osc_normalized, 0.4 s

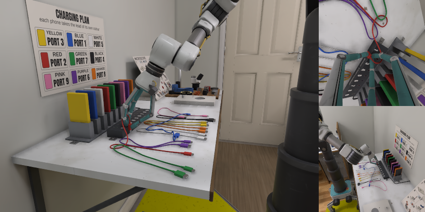R 542 -81 42, 48 6 -88, 88 3 48, 6, tips 0 -19 200, 4 1 200, -4 2 200. Base. Camera 214 562 286, 30 -92 -25, -95 -30 -2

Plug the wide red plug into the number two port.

[-0.033, -0.001, 0.012, 0.000, 0.000, 0.000, 0.95, 0.000, 0.000, 0.000, 0.000, 0.000, 0.000, 0.000, 0.000, 0.000, 0.000, 0.000, 0.000]
